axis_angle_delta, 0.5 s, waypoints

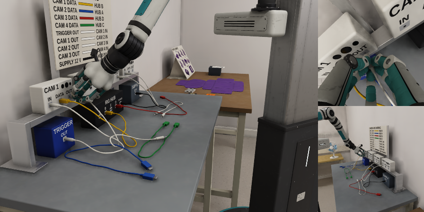R 192 742 171, 52 53 -67, -47 -48 -74, 11, tips 0 -13 147, 11 -4 147, 8 11 148, -9 12 148, -13 -4 147. Base. Camera -718 922 401, 85 -45 -29, -47 -88 0

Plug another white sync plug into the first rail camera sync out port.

position: 0.9 0.8 0.4; gripper: 0.0; thumb: 0.0 1.0 -0.8; index: -1.5 0.4 -1.1; middle: -1.0 -1.4 -1.3; ring: 1.0 -1.4 -1.2; little: 1.4 0.4 -1.0
base: 0.0 0.0 0.0
